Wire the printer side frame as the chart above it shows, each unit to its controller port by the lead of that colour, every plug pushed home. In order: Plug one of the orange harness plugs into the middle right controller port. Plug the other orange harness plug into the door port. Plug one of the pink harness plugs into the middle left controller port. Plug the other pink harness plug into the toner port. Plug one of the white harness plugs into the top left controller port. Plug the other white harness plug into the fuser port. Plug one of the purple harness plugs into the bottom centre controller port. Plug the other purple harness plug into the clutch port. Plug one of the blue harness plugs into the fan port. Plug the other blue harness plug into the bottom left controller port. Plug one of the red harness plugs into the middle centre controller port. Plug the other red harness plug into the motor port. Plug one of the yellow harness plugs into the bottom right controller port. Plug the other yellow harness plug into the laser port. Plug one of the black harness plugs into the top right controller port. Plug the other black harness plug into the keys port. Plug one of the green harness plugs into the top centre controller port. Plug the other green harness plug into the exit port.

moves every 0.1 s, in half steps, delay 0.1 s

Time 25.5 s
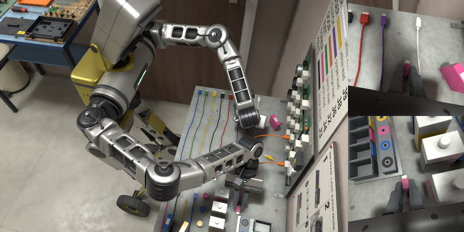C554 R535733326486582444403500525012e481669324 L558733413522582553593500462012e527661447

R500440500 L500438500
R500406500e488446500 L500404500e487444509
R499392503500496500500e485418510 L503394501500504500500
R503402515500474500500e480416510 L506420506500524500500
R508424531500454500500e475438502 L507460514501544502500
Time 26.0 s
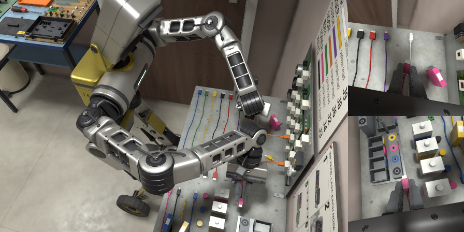C554 R535716326487582444403500523012e479658325 L558716413523582553592500461012e525650450

R512444540500444500500 L509488513500552500500
R516454547500440500500 L509496506500554500500
R521456553500440500500 L508498502500554500500
R526452557500442500500 L511496495500554500500
R533448562500442500500 L516492487500554500500
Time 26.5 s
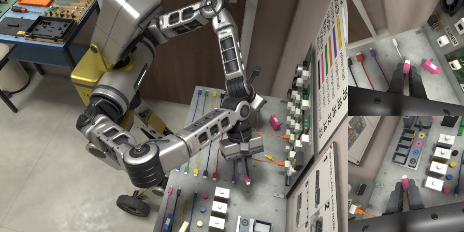C554 R539699338518582446405500469012e473647324 L561710415545582535562500421012e525642462

R540444569500440500500 L521488481500554500500
R547440572500440500500 L526484478500554500500
R552434576500442500500 L530480473500554500500
R555432577500442500500 L537476469500554500500
R558430577500440500500 L539474468500554500500
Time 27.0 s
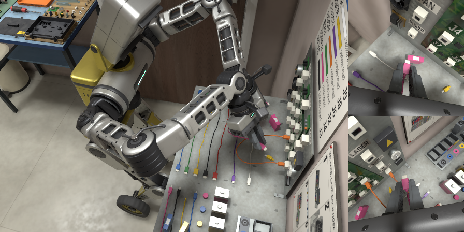C554 R551683357543582463435500424012e474642329 L567706409557582509516500401012e526640471

R555432574500444500500 L534474468500552500500
R549438568500450500500 L529476471500546500500
R543458548500464500500 L531488478500532500500e503506512
R538476525501478497500 L532498484500518500500
R524490508501490497500 L520502490500508500500
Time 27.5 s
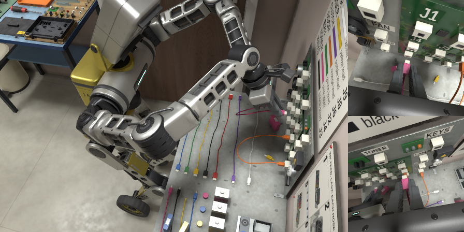C554 R565668374554582484472500404012e479639338 L576701402556582487477500403012e528642478

hold
hold
L500500500
R500502500 L500500500500500500500
L502500499
L511500498
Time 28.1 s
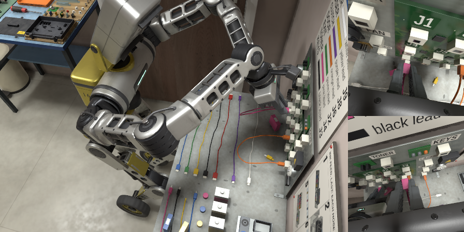C554 R567667374556582486475500403012e481640339 L578701401556582486475500403012e528643477

L518500495
L520500494
L517500496
L514500496
L517500496
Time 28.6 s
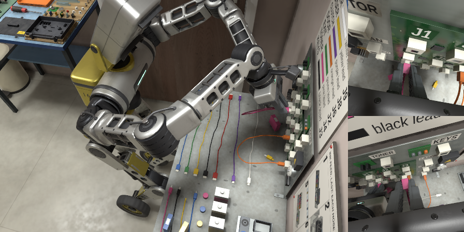C554 R567667374556582485475500403012e481640339 L581701400555582486475500403012e529644475

L518500495
L518500495
L514500496
L517500496
L517500496498502497500
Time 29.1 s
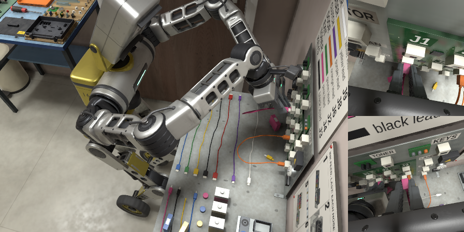C554 R566667374556582485475500403012e481640339 L583701399554583486475501403012e529645474

hold
hold
L508500497
L500500500498500497515
L500500500498500497510
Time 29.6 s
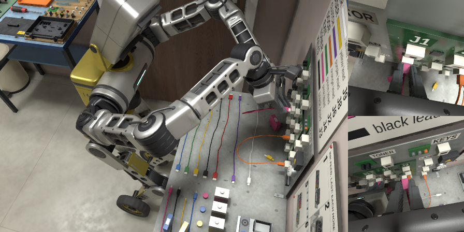C554 R566667374556582485475500403012e481640339 L583701399554583486474500403012e529645474

L498500501
hold
L498496501
L489484502
R502500503 L481472508
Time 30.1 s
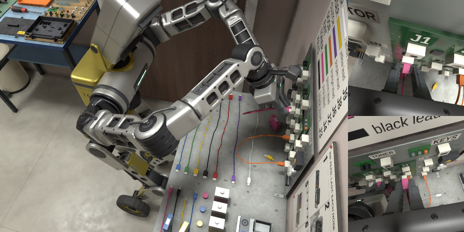C554 R567667374556582485475500403012e481640339 L583701400555582485474500403022e529645475

R507500522 L483472525
R516500540 L491480542
R526502536 L501488538
R526504519 L504496524
R517504503 L503500508
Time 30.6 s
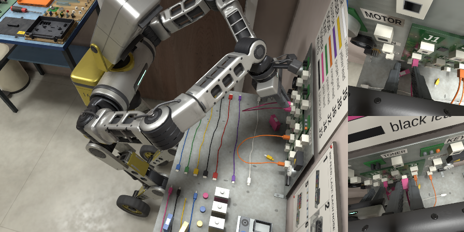C554 R570667380555582485475500403012e484640345 L580695407556582485474500403022e527641483

R506502501
hold
hold
hold
R511500498501500502500
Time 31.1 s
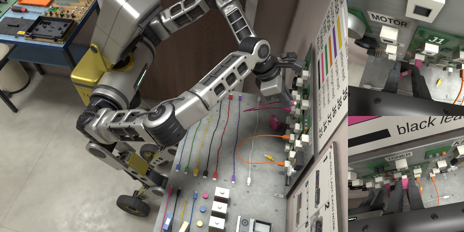C554 R572668381556582485475500403012e485640347 L580695407555582485474500403022e527641484

R519500497
R519500497
R517500496
R514500496
R516498495
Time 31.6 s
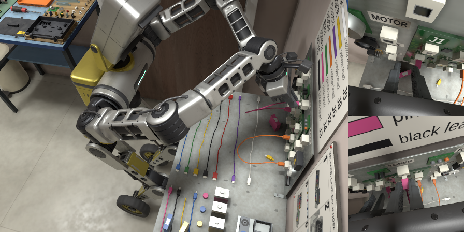C554 R575668380555582486475500403012e487641350 L580695407555582485474500403022e527642484

R517500494
R517500494
R514500496
R514500496
L503502501
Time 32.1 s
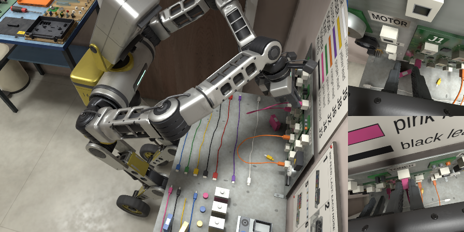C554 R577668380554583486475500403012e488642352 L580695407556582485474500403022e527641484

hold
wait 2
R508500497
R502500499499500496514
R499500498499500496510
R497500499499500498500
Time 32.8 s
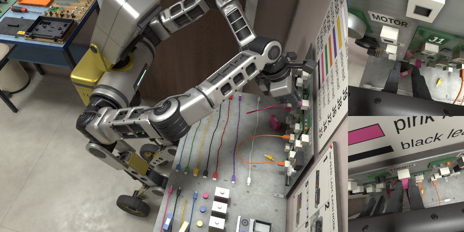C554 R577668379554583486475500403025e488642351 L580695408556582485474500403022e527641484

hold
R498496501
R489480505
R472466504500502500500 L495502503500498500504
R451482487500512500500 L482510519500488500500
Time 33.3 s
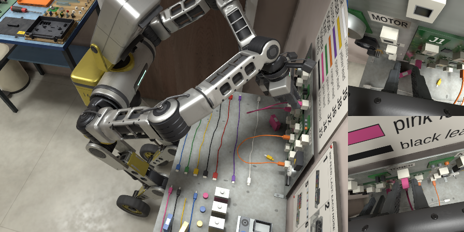C554 R576666380555582486475500403022e487641351 L581695408555582485474500403022e527641484

R435514463501526502504 L470518534500474500500
R431552449502538503500 L465524545500462500500e491482504
R433578448502546503500 L466528551500454500500e491482497
R437590451502548503500 L466532553500450500500
R442592455502548503504 L466534553501450502504
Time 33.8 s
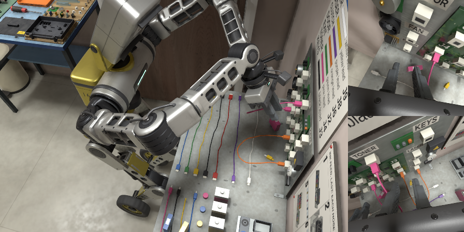C554 R562670372550583475455500411026e480639339 L574699415557582497496499400026e525638485

R447592458502548503500 L469536551501452502500
R450596463502548503500 L472540549500452500497
R456600466502548503500 L475548545500452500500
R459604467502546503500 L477550541501454502500
R465606468501546502500 L481554536501454502500
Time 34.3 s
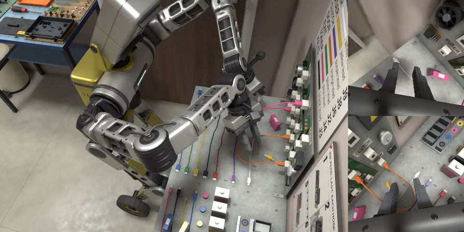C554 R546698360531585457418500442030e480646332 L565710430552582525544499410028e526639483

R470602469501544502500 L486554530500456500500
R495586470503538501500 L503546519500462500500
R520566472503530501500 L523536506500470500500
R539538479 L541520497500484500500
R542512487500504500500 L545508492
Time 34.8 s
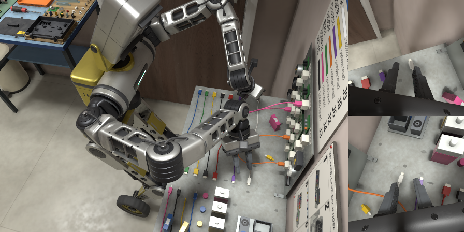C554 R543722352513586450403500476030e485658332 L565723437539582542573500432028e530646477

R527498494 L529500493500500500500
hold
hold
R500500500
R500502500 L500502500
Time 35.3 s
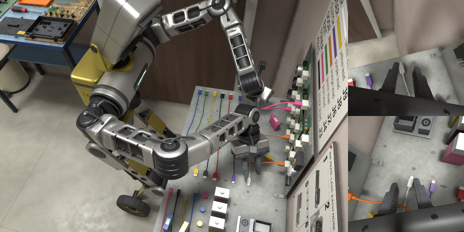C554 R548724350511586450403500477030e487660334 L571724435538582543575500434028e531649475

R501514497 L503514501500498500500
R499528496497498499500 L501528502500496500500
R498540497494496499500 L501540502500494500500
R497542499 L499542503500494500500e512538497
R499532498497498499500e506510506 L499532503500494500500
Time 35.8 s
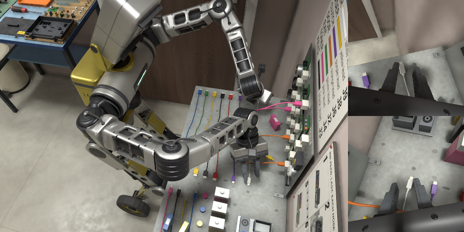C554 R548729350513585448403500476030e488662334 L571729436537582544576500435028e532652474

R501518497497498499487 L499518503500496500489
R500504500 L499506498
R497502502500500500487 L499502498500500500485
R498502504 L499500498
R498502504 L498500497
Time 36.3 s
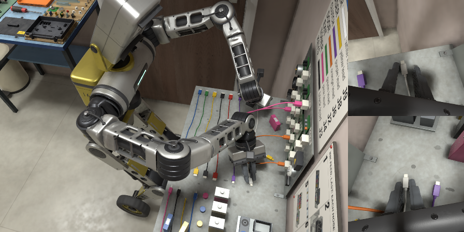C554 R548733350514584447403500475013e488664335 L571733436536582545578500438027e533656473

hold
hold
R500502500501500502487 L500500500500500500487
hold
hold
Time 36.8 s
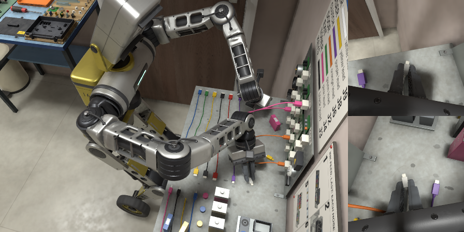C554 R548733350514584447403500475010e488664335 L571733435536582545578500438010e533656473

hold
L503500501500500500508
hold
L500502500
hold
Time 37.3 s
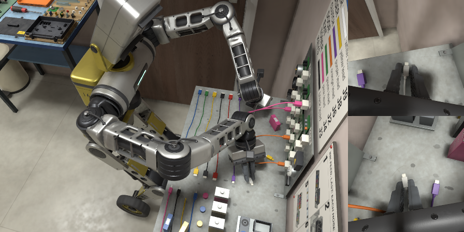C554 R548733350513584447403500475010e488664335 L571733436536582545578500438018e533656473

L499500498
L495498496
L496498493
L497500495
L499502498
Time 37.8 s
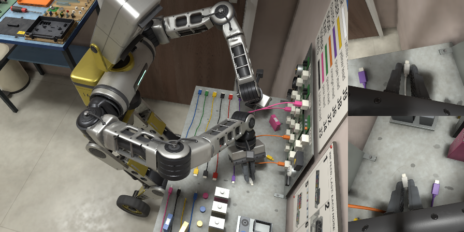C554 R548733350513584447403500475010e488664335 L570733435536582545578500438018e533656472

hold
L502500499500500500482
hold
L500500500
hold
hold
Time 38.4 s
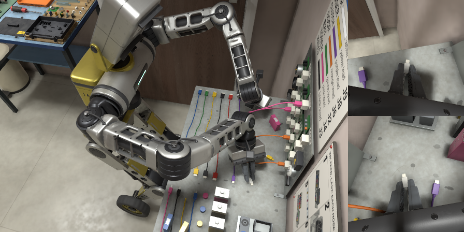C554 R548733350513584447403500475010e488664335 L570733435536582545578500438010e533656472

hold
R500474500 L498472501
R492448503 L491446501
R458442513501498497500 L458442513500502500500
R426454529500494500500 L433452525500508500500
R435440550500482500500 L461438521502520499500
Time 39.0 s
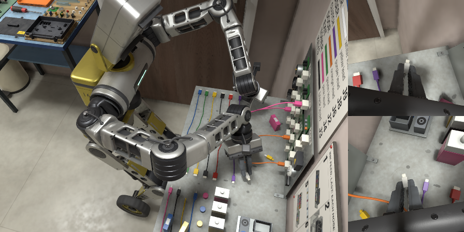C554 R542725352515584448404501473010e486659333 L564724436537582544577500436010e531651476

R458418568500470500500 L507416510502534499500
R473406580498462501500 L534404501500540500500
R479404585499460503500 L539402498500542500500
R490404588501458502500 L542414494502546499500
R504406586500454500500 L542432492503550498500e480480539
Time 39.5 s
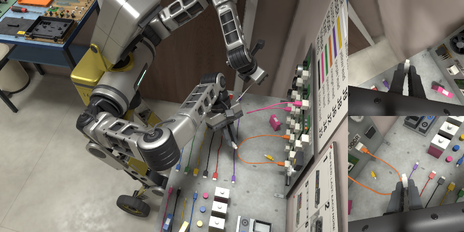C554 R533705369528584453414500449010e481646334 L567703438548582532556500417010e526640489

R520408582500450500500 L542464487501554497500e487494539
R535412580500448500500 L540496481501558497500
R555426569500446500500 L535540473501560497500
R572442556500446500500 L529576467501558497500
R588464540500448500500 L524594460499556498500
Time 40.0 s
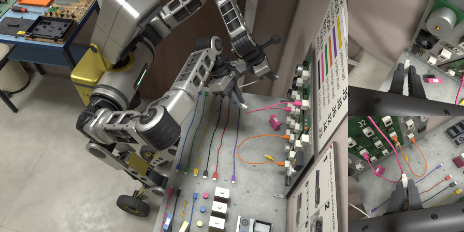C554 R540681391545584470446500416010e481637343 L577697434559580505509500400010e524641499

R598484526501454497500 L519590452499550498500
R597518501501472497500 L514562448500532500500
R587546479 L508530447500512500500
R567552471 L505510453
R548542475 L503506467
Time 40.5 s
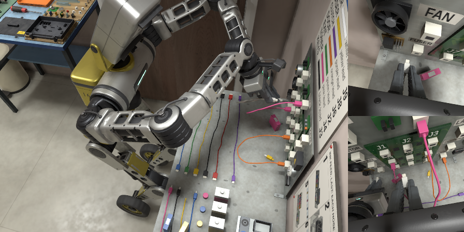C554 R565682394552584486474500403010e488644348 L582716420558580485474500403010e530651496

R525524486 L501502483
R507510496500500500500
hold
R500500500
hold
L503500501
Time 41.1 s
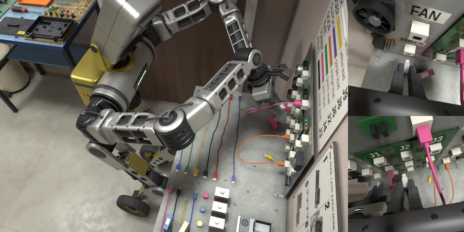C554 R570686391553584486475500403010e490648348 L582716417559580485474500403010e531652492

L509500499501500504500
L515502497503500508500
L518500495502500506500
L517500494
L516498495
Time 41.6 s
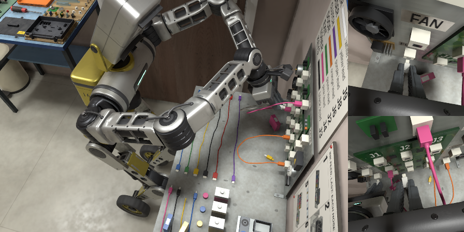C554 R570686391552584486474500403010e490648348 L585716416555582486475500403010e531653490

L517500496
L519500497
L519500497
L515500497
L517500496
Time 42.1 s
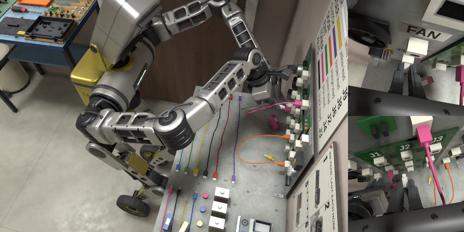C554 R570686391553584486474500403010e490648349 L587716415554583486474500403010e532653489

hold
hold
L509502499e497494499
Re498494501 L500502500498500494514
L499502498499500496510
hold
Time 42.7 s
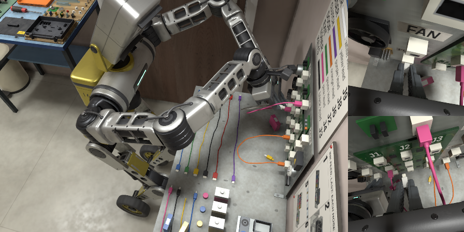C554 R570686391553584486474500403010e490648349 L587716415555583486474500403010e532652488

hold
L497496502
L486478504
R502500506 L477462513
R512496533 L488468544
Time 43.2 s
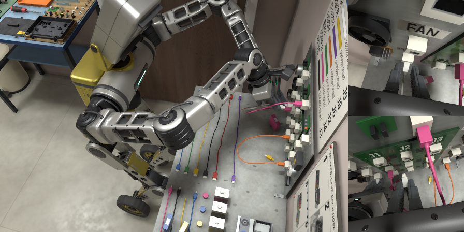C554 R570686391552584486474500403010e490647349 L586716416556582486474500403020e531651489

R523496561 L505482570
R531500554 L516494568
R527506527 L515498548
R517504503 L507502522
hold
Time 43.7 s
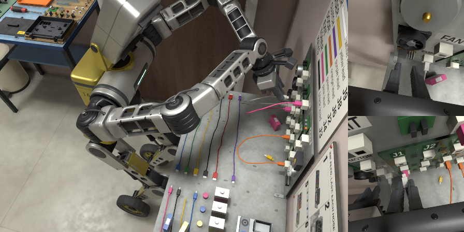C554 R575686401552584486474500403010e494649360 L586710429556582485474500403020e528650502

hold
L500500500
R500500500
hold
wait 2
R515500497497500492500
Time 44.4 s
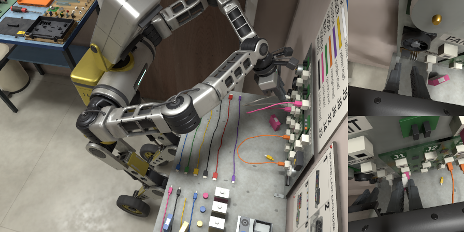C554 R576686401553584486474500403010e494649361 L587710430556582486474500403020e527650503

R527498494495500482500
R533500493495500477500
R531500492496500479500
R526498492
R526496492
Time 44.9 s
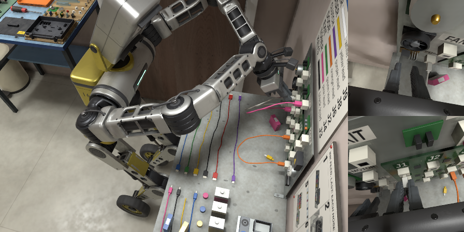C554 R581686400562577483474500403010e494649360 L586710430556582486474500403020e527650503

R523496492498500494500
R529498490
R534500490
R536502489
R536502489
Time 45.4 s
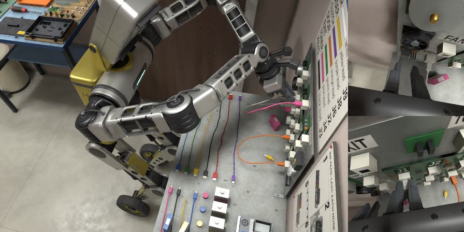C554 R583686399563576483474499403011e495650362 L586709430556582486474500403020e527650503

R538502489
R542502487
hold
R543502486
hold
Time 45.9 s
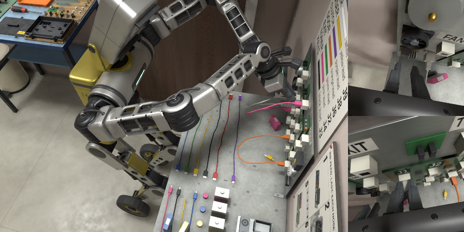C554 R584686399562577483474499403010e495651363 L585709430556581486474500403020e527650503

hold
R532502491500500493500
R522502493
R514502496499500496500
R508502497501500497500
R506502498
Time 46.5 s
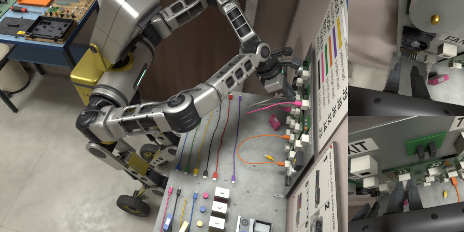C554 R584686399562576482474499403010e495650362 L586710430556582486474500403020e528650503

hold
hold
R502500499
R500500500500500500515
R497500499500500500510
hold
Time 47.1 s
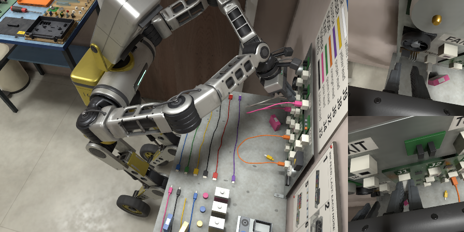C554 R584686399563576483474499403010e495650362 L587710430556582486474500403020e528650503

hold
R498498501
R482482505 L498500501
R460464512 L494500502
R428458521 L474498508
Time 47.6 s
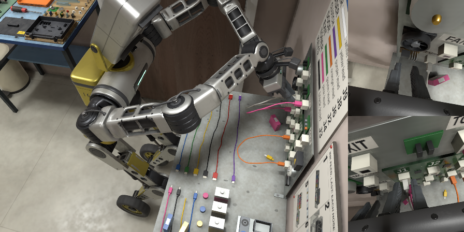C554 R583685399563576483474499403020e494649361 L587710430556582486474500403020e527650503

R402466526 L454498513500498500500
R390486515501508502500 L446496523500488500500
R391510497499520503504 L453492531500478500500
R402538478501534504500 L467484541499462503500e487480506
R413558461502544503500 L477478546499450503504e490474495
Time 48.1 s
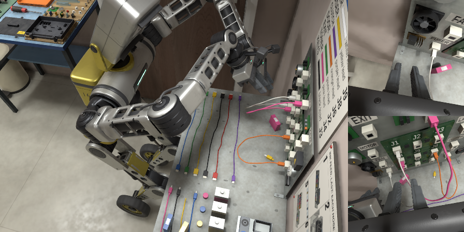C554 R557679404562576479468500405024e487639353 L576709435557582490482500402020e525648508

R419568453503548505500 L480476546501446502500e492474488
R424572449503550505500 L476478544501444502497
R431572445503550505500 L469488540499442503500
R440572437502550503503 L463498531499444503500
R447568430502550503500 L455512520501444502500
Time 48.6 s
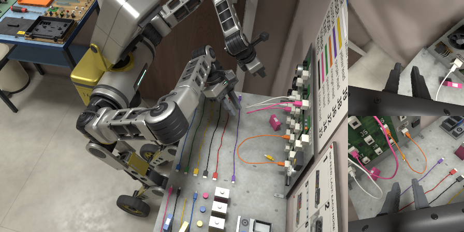C554 R536695392546578458432500426024e486641348 L569704447554583517531499405021e523643506

R455564424503550505496 L449524510500444500500
R466562419503550505500e492526462 L441538501500444500500e515498450
R477560414504548502500 L435548492499444503504e517504441
R488558412503548501500 L433556482499442503500
R499556415503548501500 L438560471498444501497
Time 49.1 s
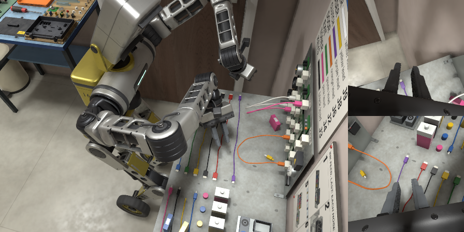C554 R526711374524580445408500460023e485648339 L557710449540583539570500429022e526642494

R517550424503542501500 L460554464498452501500
R534540439503532501500 L489542464498462501500
R546520460503518501500 L520524472500478500500
R546504479 L540508484
R529496493 L531500492
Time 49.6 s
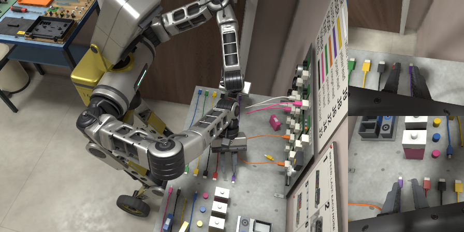C554 R531724353502582443400500497023e485656333 L548723441519583552594500466022e531649479

hold
hold
hold
R503514501 L500514500
R503530501 L500530500498498501500
